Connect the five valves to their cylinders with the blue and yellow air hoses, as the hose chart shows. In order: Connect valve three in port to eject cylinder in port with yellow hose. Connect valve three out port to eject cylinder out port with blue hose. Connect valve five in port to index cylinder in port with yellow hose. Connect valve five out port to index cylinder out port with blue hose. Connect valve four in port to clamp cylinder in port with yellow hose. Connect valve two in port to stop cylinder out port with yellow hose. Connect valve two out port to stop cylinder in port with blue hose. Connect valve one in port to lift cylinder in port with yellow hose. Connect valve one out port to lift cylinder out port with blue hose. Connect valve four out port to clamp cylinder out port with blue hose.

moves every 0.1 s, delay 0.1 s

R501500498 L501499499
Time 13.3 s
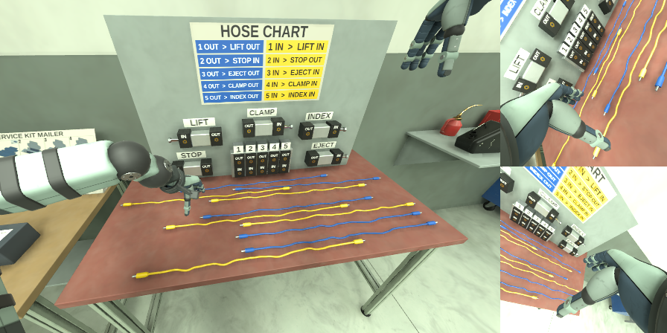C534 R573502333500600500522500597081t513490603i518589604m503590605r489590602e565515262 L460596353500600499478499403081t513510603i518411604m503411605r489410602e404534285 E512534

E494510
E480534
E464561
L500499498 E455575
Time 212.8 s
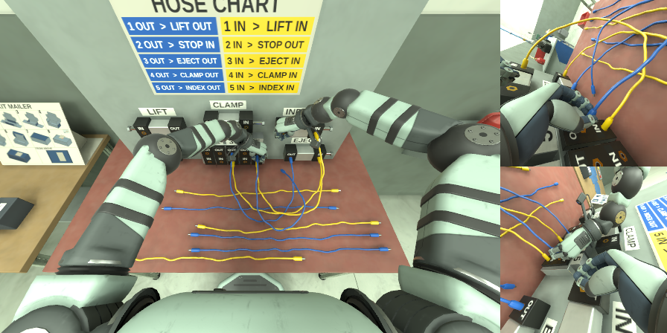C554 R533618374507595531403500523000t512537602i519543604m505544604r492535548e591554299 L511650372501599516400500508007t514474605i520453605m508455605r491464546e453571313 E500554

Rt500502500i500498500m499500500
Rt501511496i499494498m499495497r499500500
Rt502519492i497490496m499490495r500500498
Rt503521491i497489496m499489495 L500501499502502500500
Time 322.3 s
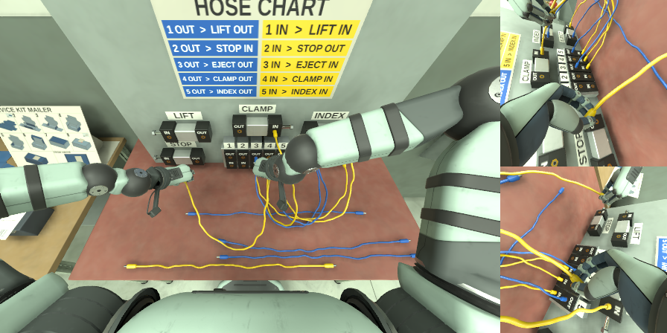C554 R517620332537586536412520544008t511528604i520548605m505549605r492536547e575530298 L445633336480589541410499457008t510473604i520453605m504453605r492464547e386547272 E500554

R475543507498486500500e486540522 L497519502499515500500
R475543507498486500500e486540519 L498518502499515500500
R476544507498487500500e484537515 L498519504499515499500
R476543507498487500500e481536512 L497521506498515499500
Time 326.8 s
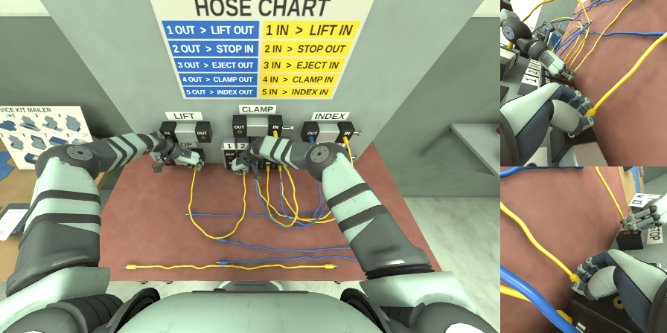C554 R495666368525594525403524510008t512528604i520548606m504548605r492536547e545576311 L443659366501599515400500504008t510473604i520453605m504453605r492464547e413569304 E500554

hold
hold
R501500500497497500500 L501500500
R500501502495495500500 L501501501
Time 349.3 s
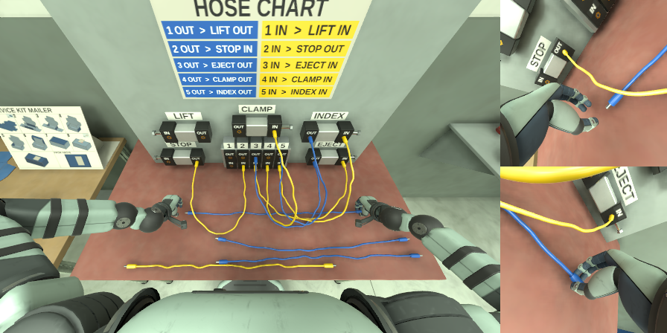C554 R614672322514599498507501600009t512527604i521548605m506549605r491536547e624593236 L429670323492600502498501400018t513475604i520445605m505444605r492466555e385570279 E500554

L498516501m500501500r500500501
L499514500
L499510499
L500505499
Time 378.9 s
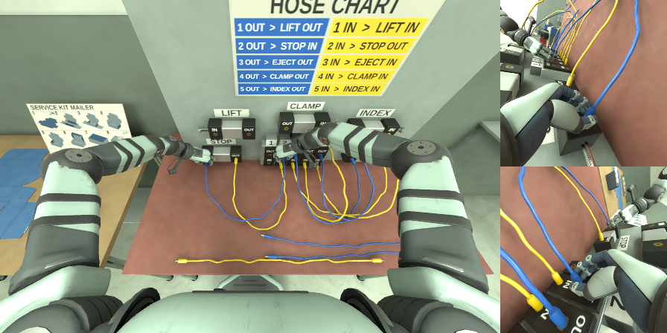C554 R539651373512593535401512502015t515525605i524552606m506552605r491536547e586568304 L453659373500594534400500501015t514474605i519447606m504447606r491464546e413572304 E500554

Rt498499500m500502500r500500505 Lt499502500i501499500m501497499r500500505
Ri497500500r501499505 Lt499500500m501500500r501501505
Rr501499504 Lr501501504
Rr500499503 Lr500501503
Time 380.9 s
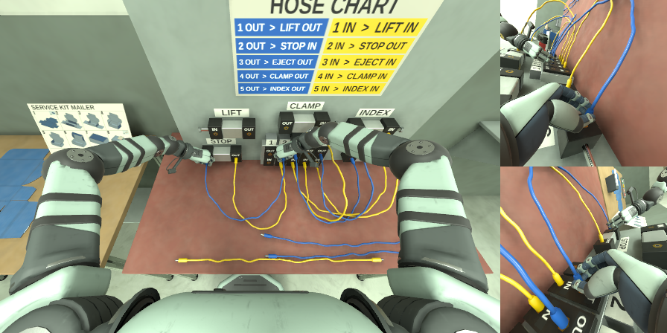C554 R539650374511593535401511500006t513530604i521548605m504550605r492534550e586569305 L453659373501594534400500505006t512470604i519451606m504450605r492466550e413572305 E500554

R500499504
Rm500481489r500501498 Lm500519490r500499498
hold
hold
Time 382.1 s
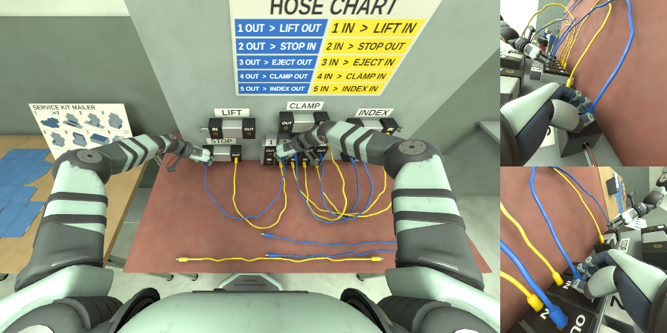C554 R539651376510593535401511498006t514530604i522548605m504549605r492536546e583569308 L453659376503594533400500507006t514470604i521451606m505450605r491464547e416574307 E500554

Rt502534481i494480490
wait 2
R502499509501500500500 L498499510
L498498510
R503499510501500500500 L497498511
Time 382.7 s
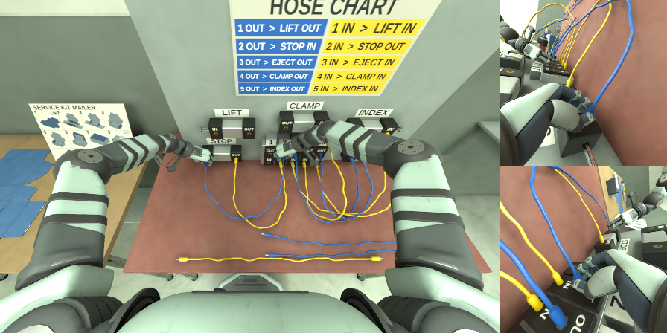C554 R539651376510593534401511497006t514530604i521548606m504549605r492536546e583570308 L453659376503594533400500507006t514470604i521451606m505450605r491464547e416574308 E500554

R503499512 L497499512
R503499512502500500500t504534480i495481491 L497499512502500501500
R503498512
R503499512
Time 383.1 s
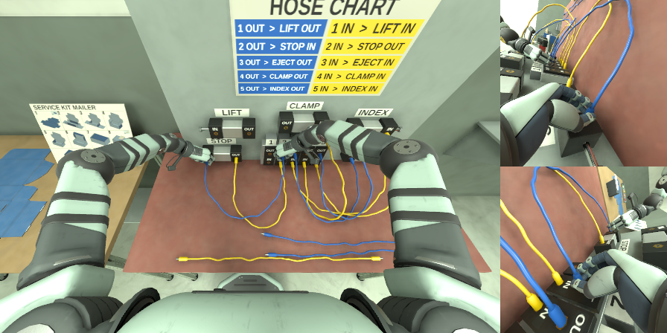C554 R539651377509593534401511496006t515530604i522549606m504549605r492536546e582570309 L453659377503594533400500508006t514469604i521451606m505450605r491464547e417575309 E500554

hold
hold
hold
hold
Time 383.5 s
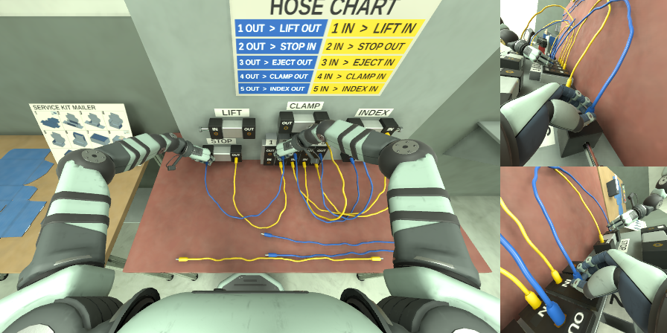C554 R539651378509593535401511496006t516530604i522549606m504549605r492536546e582570309 L453659376503594533400500509006t514469604i521451606m505450605r491464547e417575308 E500554

R502499505 L497498512502498500500
R501499503
R501499501 L497498513
R501499499
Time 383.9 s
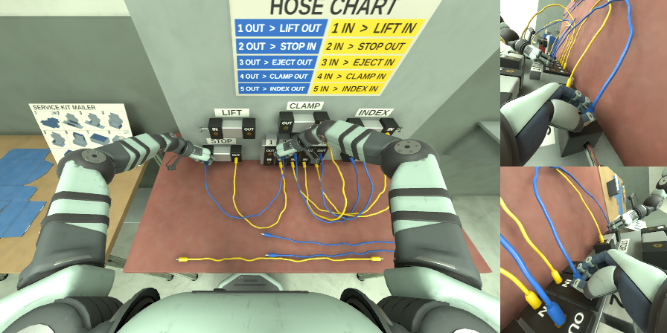C554 R539651377509593535401511496006t515530604i522548606m504549605r492536546e583569308 L453659377503594533400500508006t514469604i521451606m505450605r491464547e417575308 E500554

R500500498 L496498510
R500500498
hold
hold
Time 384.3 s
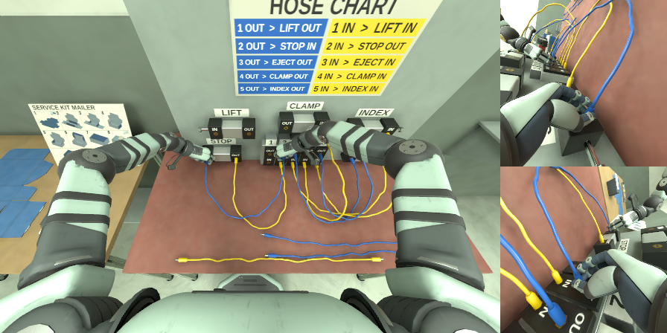C554 R539651376509593536401511497006t513530604i521548606m504550605r492536546e584569307 L453659376503594533400500508006t515469603i522450606m505450605r491464547e417574307 E500554

L497498506
L498498501
L499498497
R500499498t506534480 L500498495
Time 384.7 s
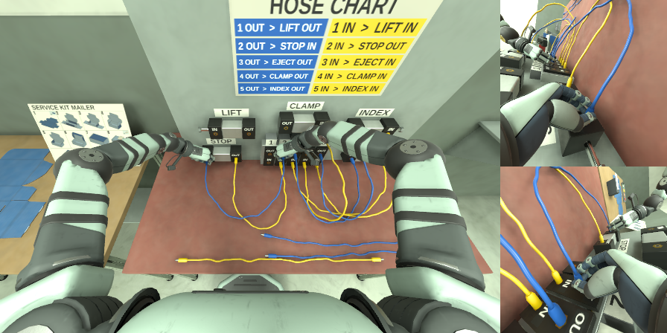C554 R539651376509593536401511496006t513530604i521548606m504550605r492536546e584569306 L453659375503594534400500508006t514469603i521451606m505450605r491464547e416573306 E500554

L501498494501500500500
L501498493
hold
hold
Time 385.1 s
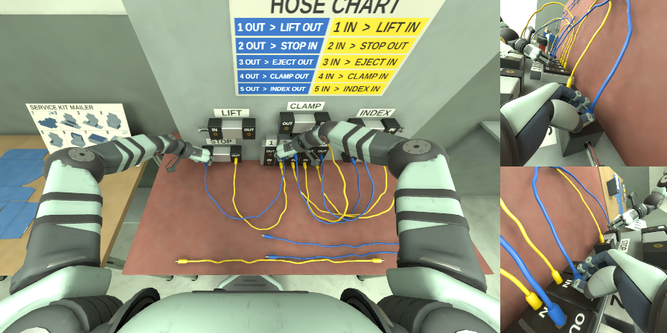C555 R539651374509593535401511496006t514530604i521548606m504549605r492536546e585568304 L453659373502594535400500507006t512469604i521451606m504450606r491464547e414571304 E500554

Rt504527487i496486494m500486493 L502498496t506466481i495520491
Rt501510497i498495498m500495498 L502498498t504474488i496515493m500514492r500501502
Rt500499500i500501500m501500500 L501497497t502493497i498503498m500503497r500501504
R500497497500500500500m501501500 L501496496t501506500i500494499m500495499r500503506
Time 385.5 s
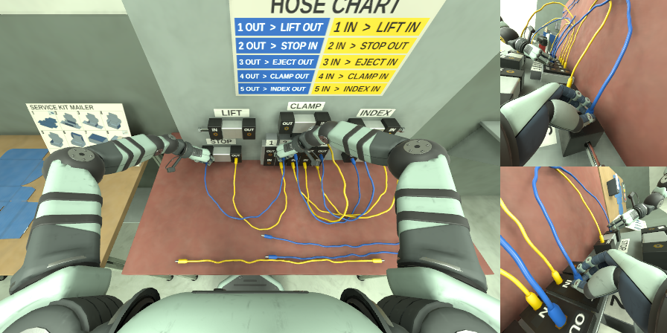C555 R539651374509593535401511496007t514530604i521548606m502550605r492536546e585568304 L453659374502594535400500507006t512470604i521452606m505450606r492464547e414571304 E500554

R500492494 L501492494t501508501i501493500m500494500r500502506
R499487491t501500500i500501500m500501500 L501486491t501508501i500493500m501494501r500500505
R498481485t501498499i500502499m500503499 L500481484t500505501i500496500m500497501
R499479479t500494500i499507500m501506500r500499503 L498480479500499500500t500501500i500499500
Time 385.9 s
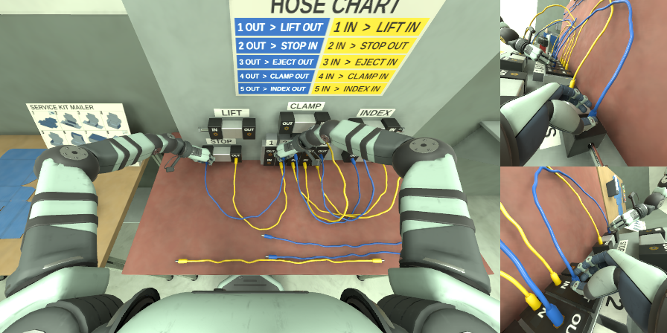C555 R539647372510593535401512496010t514528604i522550606m503552605r492536546e588564303 L454655371502594535400500507021t513478605i520444605m505444605r492466555e410566302 E500554

R502484479500503501500t499495500i499506500r500499504 L495487480499494499500i500501500
R505491482499506501500i499504500m501502501r500500505e517499490 L491496482498489498500m500501500
R507494483499508502500m501500500r500499505 L488502482498486498500
R508494481499509502500i499500500r500499504 L487502481498484498500e478502481
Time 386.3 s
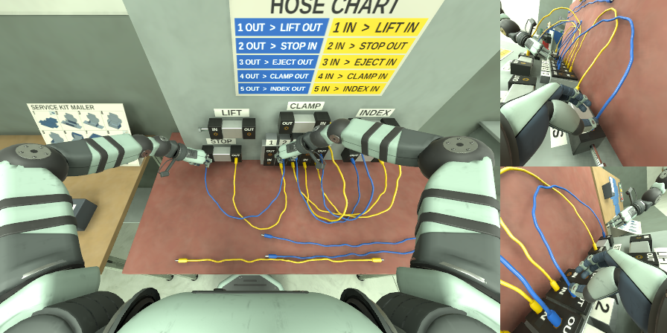C554 R540641364511593534401510503021t513523604i521556605m504557606r492535551e597562298 L450650363500594533400502495022t513478604i520444605m505444606r492466555e401562296 E500554

R509492480499509502500r500499503 L487502479498483498500e478505480
R509492479499510502500 L486501478498482497500
R508492479500510502500r500500501 L486501478498483497500
R508493480499510502500r500500501 L487502479497483498500
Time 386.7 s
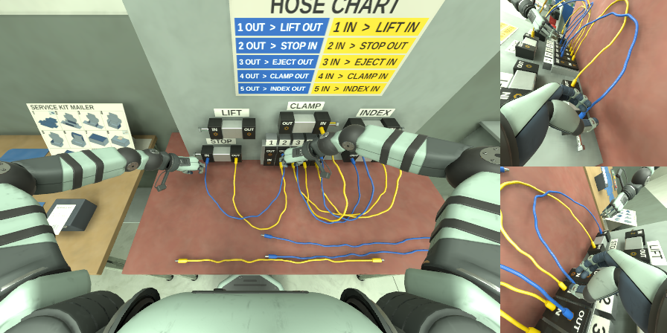C554 R543638356512594532401508515021t513523604i520556606m505556605r492534555e604561292 L445651355495595530404504472021t513478604i520444605m505444606r492466555e393563288 E500554

R509494481499510502500 L488502481497483498500
R509494482499511502500 L488501482498483497500
R508494483499512502500 L488501482498483497500
R507494484499513503500 L488501483498482498500
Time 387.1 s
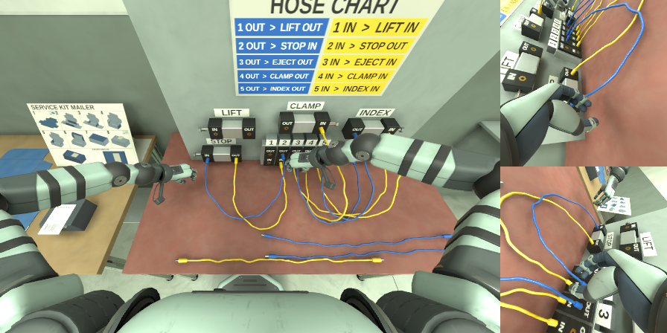C554 R547635347515595528406504533021t513523604i520556606m505556605r492534555e612560284 L438653346492597524417506445021t513478604i520444605m505444606r492466555e384565277 E500554

R506494485499514503500 L490501484498482498500
R506495486499514503500 L491501486498483497500
R505496488499515503500 L492501488498483497500
R505496490498516503500 L493501489498483498500
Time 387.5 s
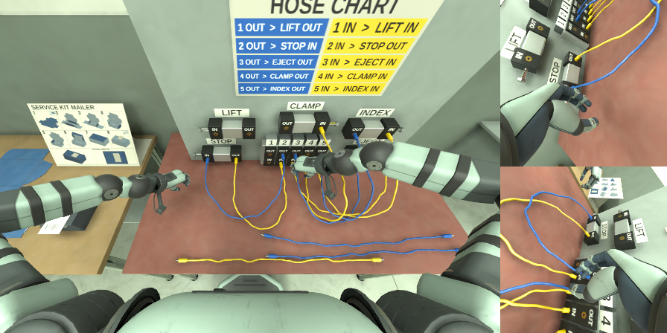C554 R549633342515596524414501550021t513523604i520556606m505556605r492534555e615560280 L434653340490598519433507427021t513478604i520444605m505444606r492466555e382566272 E500554

R504496491498516503500 L493501490498484498500
R504497491499514503500 L494500491498486498500
R503498493499511502500 L496500493498489499500
R503498495500508501500 L497500495499492499500
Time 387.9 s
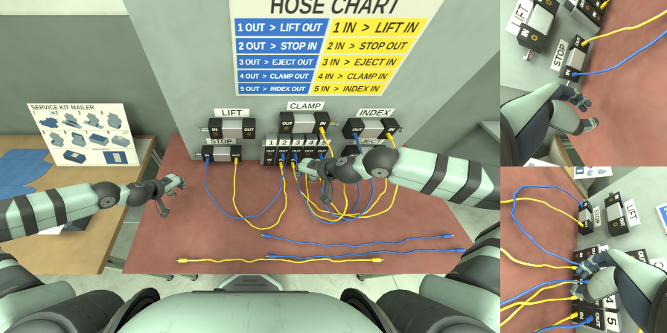C554 R552632337516597518429498571021t513523604i520556606m505556605r492534555e617559277 L431654336489599512454506411021t513478604i520444605m505444606r492466555e380567269 E500554

hold
R500499498500501500500
hold
hold
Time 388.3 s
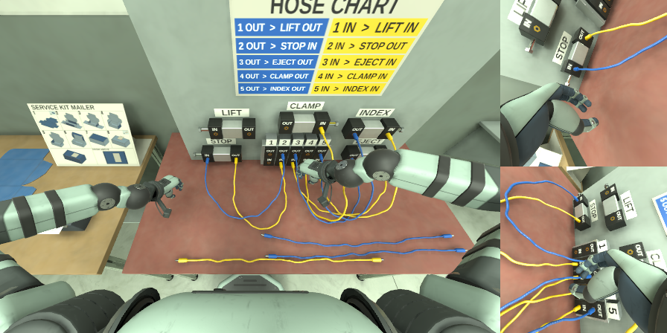C554 R552632337516597517433498574021t513523604i520556606m505556605r492534555e616559277 L430654335489599511459506409021t513478604i520444605m505444606r492466555e380567269 E500554

B499500500
B493497500
L500499498 B481492500
B468486500
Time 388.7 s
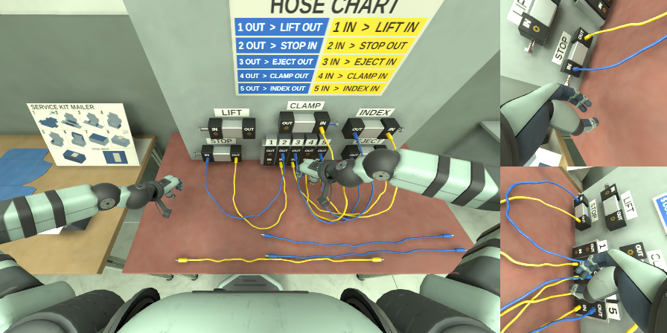C555 R552632336516597517433499574021t513523604i520556606m505556605r492534556e617559276 L430654335489599511459505409021t513478604i520444605m505444606r492466555e381567267 E500554

B457482499
B450479499
B447477500
B448477500
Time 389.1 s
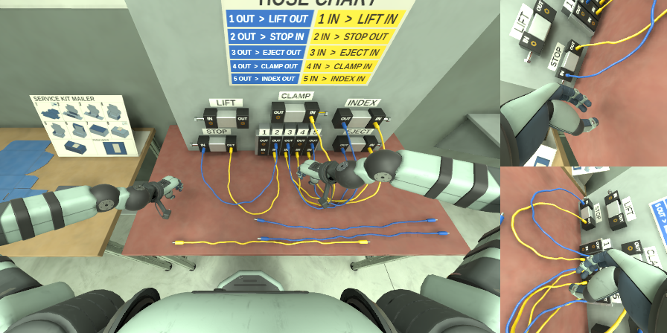C554 R552631336516597517433498574021t513523604i520556606m505556605r492534556e617559276 L430654334489599511459506409021t513478604i520444605m505444606r492466555e380567267 E500554

B451479499
B458482499
B469486500
B481492500
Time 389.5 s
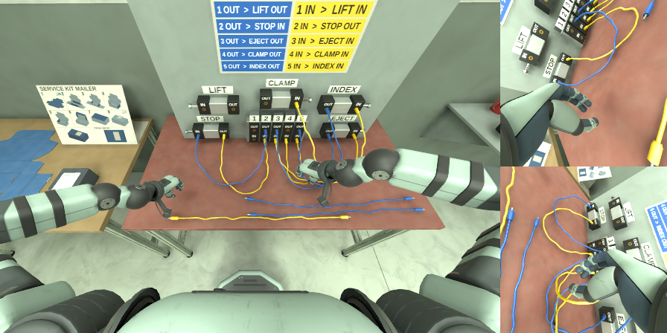C554 R552632337516597517433498574021t513523604i520556606m505556605r492534556e616559279 L430654336489599511459506409021t513478604i520444605m505444606r492466555e380567270 E500554

hold
hold
R506506501499503500500 L496503501499498499500 B500500500
R517510496499507501500 L496501496499496499500
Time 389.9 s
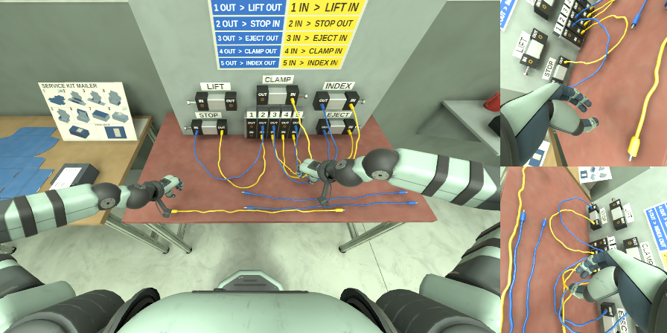C554 R552632337516597517433498574021t513523604i520556606m505556605r492534556e616559279 L430654336489599511459506409021t513478604i520444605m505444606r492466555e380567270 E500554

R524510490500511503500 L497498490500494500500
R527511488500514503500 L498498489500492499500
R525513492499515503500 L496501493499491499500
R522514496498516503500 L495503495498491499500
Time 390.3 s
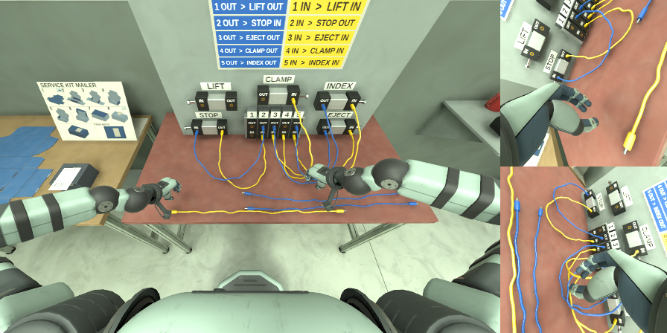C554 R562637334515598513448497586021t513523604i520556606m505556605r492534556e621564270 L428654333490599509469505405021t513478604i520444605m505444606r492466555e379567268 E500554

R524515496498516503500 L494503495498491499500
R528515493499516503500 L494502494499491498500
R533517490499516503500 L494501491499491498500
R537519489499516503500 L493502489499491499500
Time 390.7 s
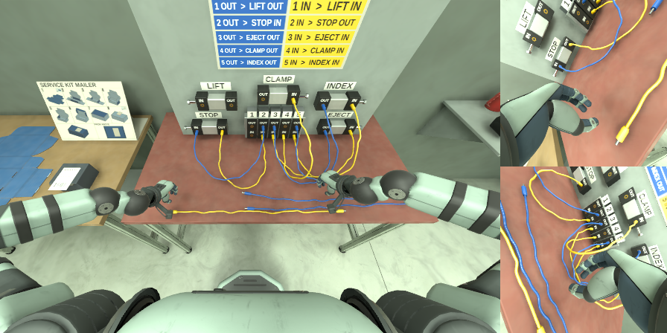C554 R572643331513599507468497595021t513523604i520556606m505556605r492534556e624566263 L426656330491599505481503402021t513478604i520444605m505444606r492466555e379567266 E500554

R539523490499516503500 L492504490499491499500
R537526491499515503500 L493508491499492499500
R529529493499511502500 L494515493499494499500
R519529495499507501500 L496520496499496500500
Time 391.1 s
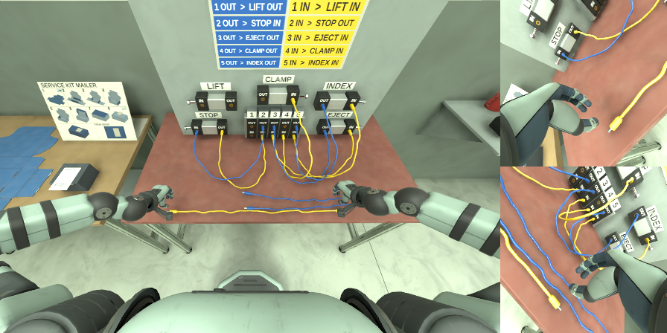C554 R588654328509600503492498600021t513523604i520556606m505556605r492534556e627571255 L422658327492600502494502400021t513478604i520444605m505444606r492466555e378568265 E500554

R509525497500504500500 L498521498500498500500
R502519499 L499518499
R499509499500500500500 L499509499
L500502498
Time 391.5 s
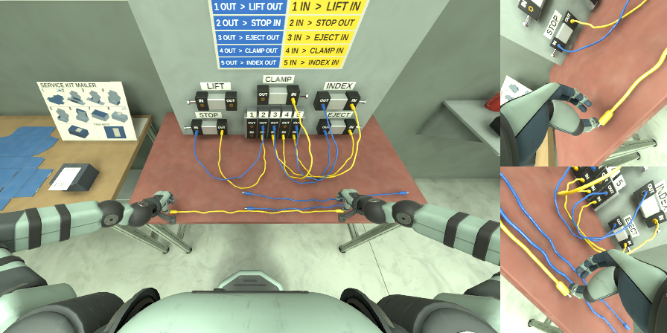C554 R594665326509600501499499600021t513523604i520556606m505556605r492534556e626573256 L421667325492600501498501400021t513478604i520444605m505444606r492466555e380571268 E500554

R500499498
hold
R500501499 L500501499
R501507497499500500500 L503506497499499500500
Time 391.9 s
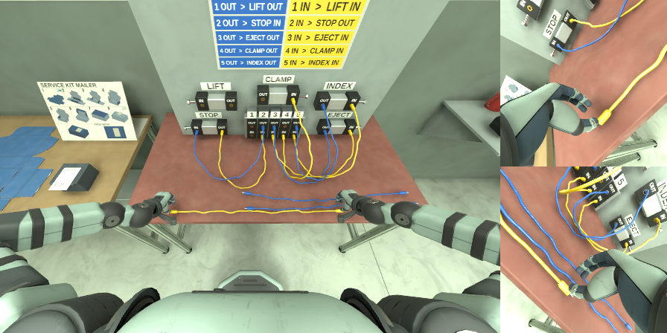C554 R594666326508600501499499600021t513523604i520556606m505556605r492534556e626573257 L421667325492600502498501400021t513478604i520444605m505444606r492466555e380571269 E500554

R503515494 L506512495
R503519495499500500500 L506516496499499500500
R502519496e496509509 L504517497
R501517498 L502515498
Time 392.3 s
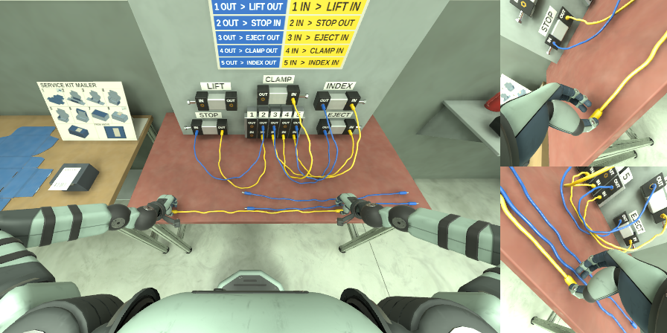C554 R595672325508600499499501600021t513523604i520556606m505556605r492534556e625575260 L424673324492600500500500400021t513478604i520444605m505444606r492466555e383574275 E500554

R500513498 L500511499
R500509497499500500500 L499507498
R500509496i501504501
Rt500499501i501504501 Li500499500
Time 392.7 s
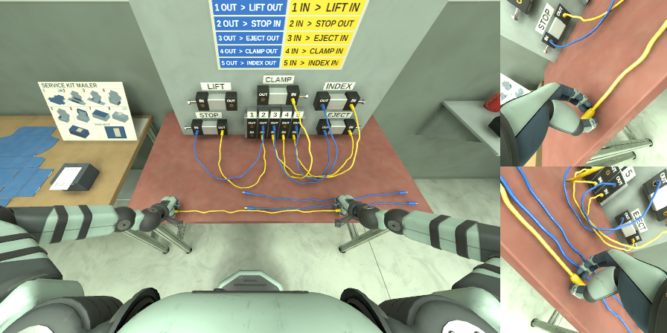C554 R595675326508600501499499600019t513523604i519554605m505556605r492534556e624576263 L424676325493600501500501400020t512477604i520444605m505444606r492466555e384575278 E500554

hold
Ri501502501m500499500 Lt501499500i500501500m500502499
R500509496501499500500t500502501i501498501m500495500 L499506499500500501500t501496500i500503500m500506499
R500508496504500500500t500503501 Lm500505500
R501508496503500499500t501504500i500496500m500495500 L499506499500500500500i500504500m500504500
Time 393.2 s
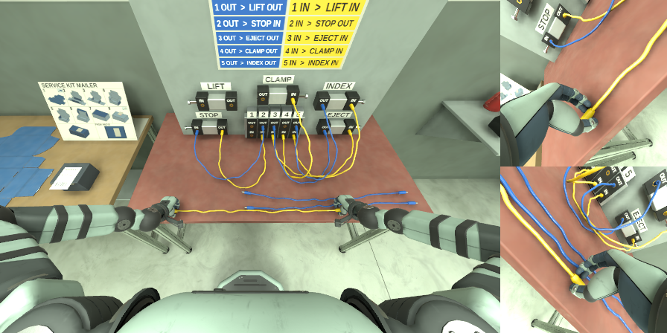C554 R595675326507600502499498600018t512524604i520554605m505555605r492534556e625576262 L424676325493600501500501400019t512477604i519445605m505447605r492466555e384575277 E500554

R502508498t501504500i500495500m500495500 Lt500496500i500504500m500504500
Rt501500500i500495500m500497500 Lt501496500i500504500m500505500
Rt502502499i500499499m500499499 Li500504500m500505500
Rt502509498i499497498m500497498r500500498 Lt501500500i500505500m500499500
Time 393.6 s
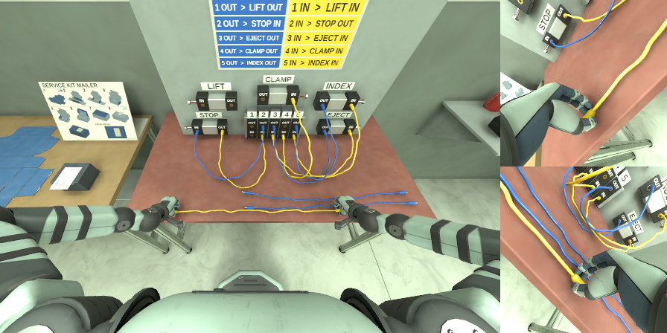C554 R595675326508600505499495600011t511526604i520550606m505550606r492534556e625577262 L424676325493600501500501400013t512476604i520449605m505452606r492466555e384575277 E500554

Rt503515496i498494498m500494497 Li500505500
R502504500t503515496i499494498r500500497 L499503500i500505500
R502499500500500499500 L499498499500500502500i500506500
R500493500501500496500t502515495i499493497m499493497r500500498 L501492499500500504500t501495499i500502499m500502499
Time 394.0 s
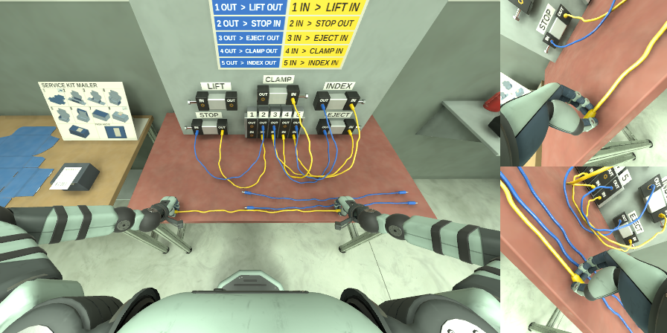C554 R595675325508600505499495600009t512528604i520549605m505549605r492534553e625577261 L424675325493600501500501400013t512477605i520453606m505451605r492466555e384575277 E500554

R498487500501500494500r500500498 L502487499500501506500t501489497i499504497m500505498r500500498
R498489498501500496500t501509497i499495498m500495498r500500498 L502489498t501487497i498505497m500506498
Rr500500498 L500495498501500502500t501490498m500504499r500500498
Rr500500498 L499499498t501490497m500504498r500500498e501502500
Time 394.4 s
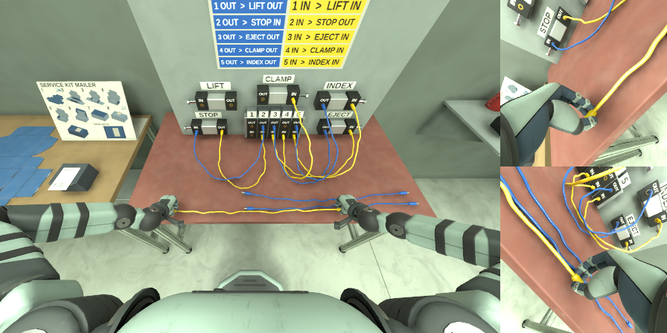C554 R594671324514599505499495600009t512528604i520550605m505549605r492534550e625576258 L424671324487599501500501400009t512474604i520454606m505453605r492466554e383573276 E500554

R500499500r500501498 Li499506497r500500498e501502500
Lt501490497r500500498
Lt501489497r500500498
Ri499495499r500501499 Lr500500498
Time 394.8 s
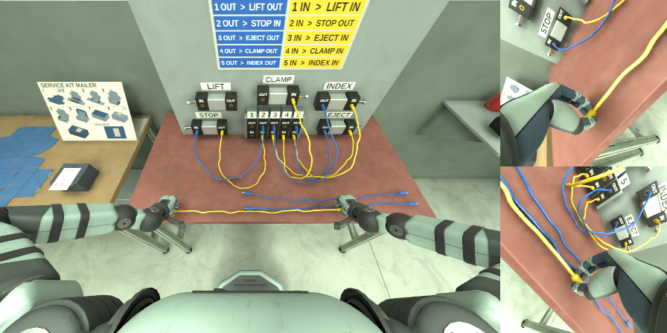C554 R594671324514599505499495600009t512528604i520550605m506549605r492535548e625576258 L424672324486599502500502400008t512474604i520454605m506453605r492466551e383573275 E500554

R499498499500500499500t501513496i499494498m499494497 L501498499500500501500t502486495i498508497m499506497r500500498
R497491499500500495500t501515495i498493498m499493497 L503491499500500504500t502483494i498509496m499507496r500499498
R495484499500500492500r500501499 L505484499499500508500t502482494r500499498
R493480499500500490500 L507480499499500510500i497511496m500508497r500499498
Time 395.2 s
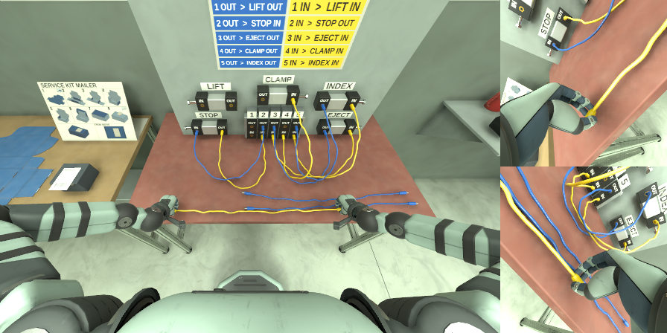C554 R594670324517598505498495600009t512528604i520550605m505549605r492536548e625575259 L425670324483599501500501400008t513474604i520454605m505453604r492465549e384573277 E500554

R493478499500500488500i499492497 L508478499500500511500t502480493m500508497e522490534
R491477499500500488500t502515495 L507477500500501511500t502479492i497512495m499509496r500499499e532486541
R489477500500499489500 L506478501500502511500e539484543
R489477499500498489500t502518494i499491497m500491496 L506478501500502511500e544484539
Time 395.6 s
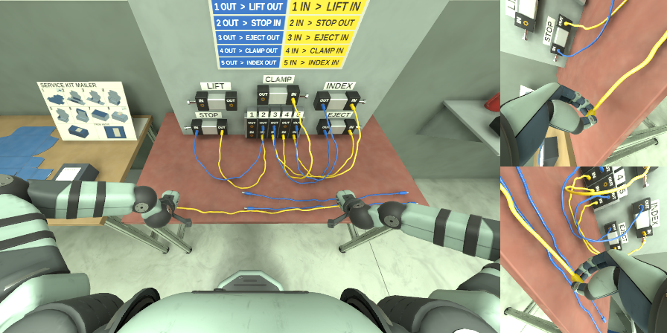C554 R591660324533594505498496600009t512528604i520550605m505549605r492537547e624573262 L428661324468595501499501400007t512473604i519454605m505453605r492464547e393567289 E500554

R484476500500497489500t503521492i498489496m500490495e474485551 L508475502501504510500e545480532
R476473501499494490500e457474567 L510471503501509509500e539469521
R470470504499491491500e445464566 L511469505500513508500t503478491m500510495e527465509
R465472504499490494500e445460549 L509472505499514505500e505467494
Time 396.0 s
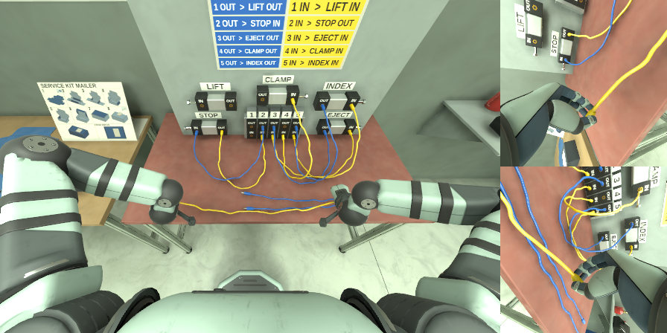C554 R583649324546588508490497599008t512529604i520549605m506549605r492537547e613566282 L431650325455589506490501401007t512473604i520454605m504454605r492464547e410557302 E500554

R462474503498488496500e449457533 L509476504499516502500e483472480
R462477501497488497500t503519493i498491497m499491496e453457520 L509478504499517501500e467485471
R462478501497488498500t502514495i499493497m499493497e459457510 L510478505499517500500
R464480502497488498500e465463503 L510479506499517499500
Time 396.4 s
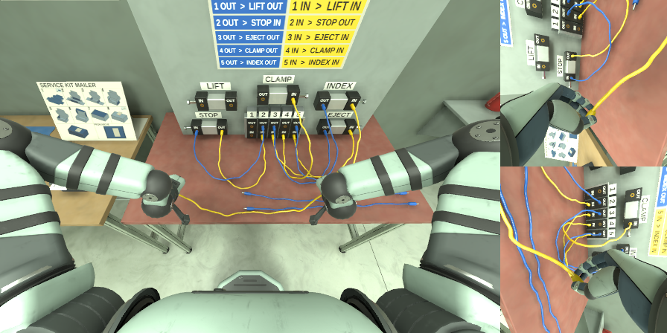C554 R568638327550585514473500596008t511529604i520549605m506549605r492537547e591547298 L435638328453587516466499406007t512473604i520454605m503454604r492464547e405545295 E500554

R466481503497488499500e477474498 L510479507500518499500
R468482503497488499500 L510480507500518499500
R470483502497487499500 L509481506499518500500
R471483502497486499500 L509482505499518500500
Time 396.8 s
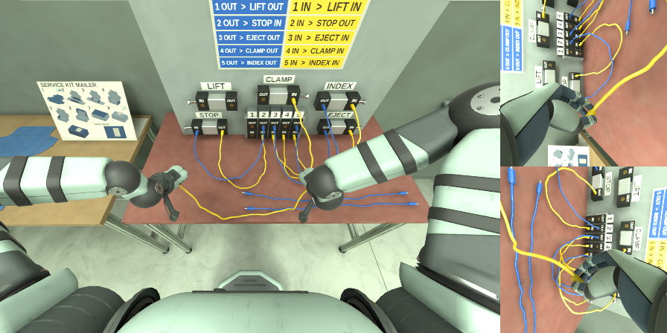C554 R553629329549585520455505589009t511528604i520549605m505550605r492537547e580534298 L440630332461588527443499418007t512473604i520454605m503454604r492464547e391547280 E500554

R473483502497486499500 L508483505500517500500
R475484502497485499500 L507484505500517500500
R477486502497484499500 L506486504499517499500
R480488501498485499500 L506488503499516499500
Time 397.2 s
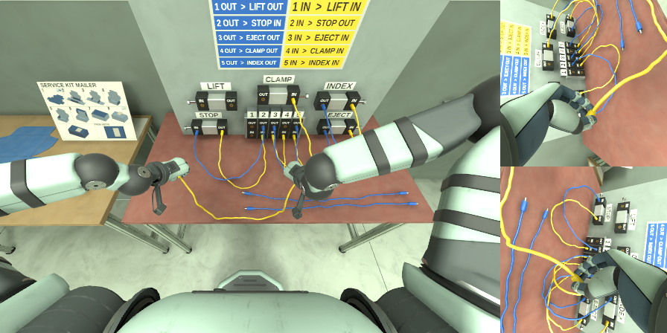C554 R539621331545585528434511575009t511528604i520549605m505550605r492537547e581529295 L444622335471588536421499439007t512473604i520454605m503454604r492464547e383550269 E500554

R484490501498488499500 L505489502500513499500
R489492501498491500500e507504498 L504492502500510500500
R493495500499494500500 L502495501499507500500
L502497500
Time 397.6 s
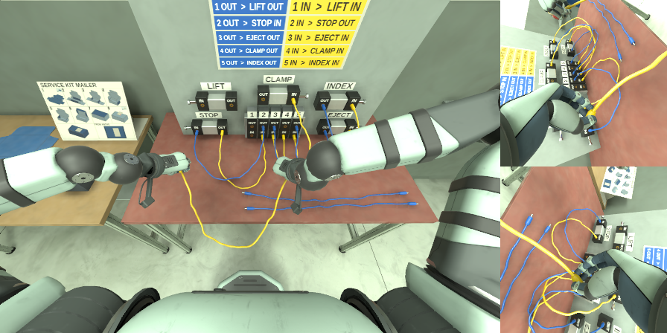C554 R532617332541585533423514562009t511528604i520549605m505550605r492537547e584529293 L446618337479589540411499455007t512473604i520454605m503454604r492464547e382551267 E500554

hold
hold
hold
hold
